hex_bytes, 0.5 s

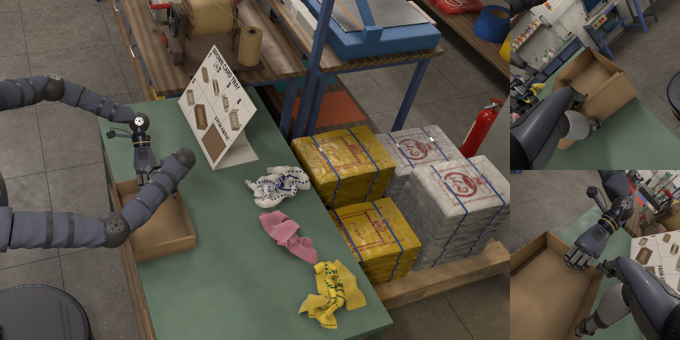R -145 1308 1181, 0 100 -3, -40 3 92, 96, tips 15 -12 123, 21 106 124, 4 107 125, -13 107 122, -28 105 102. L -249 1412 1254, 5 98 -20, -26 21 94, 4, tips 16 -48 123, 21 -67 125, 4 -67 124, -12 -66 120, -28 -68 109. Base. Camera 2270, 8 72 69, 99 -11 0

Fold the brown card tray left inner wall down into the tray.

78B95F9AD7FB80771F000800800800800800800800800800800800800800800800800800800800800800FEB800800800800800800800800800800800800800800800800800800
